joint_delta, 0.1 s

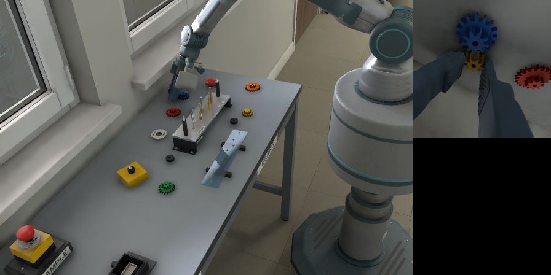R joints -15 61 79 41 26 -69, 716 256 19, 23 36 -90, -76 64 6, 25. Torso joints 170. Base. Camera -342 1108 858, 57 -55 -61, -73 -68 -8

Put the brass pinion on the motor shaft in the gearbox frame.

R501499503511497489494 B500500500
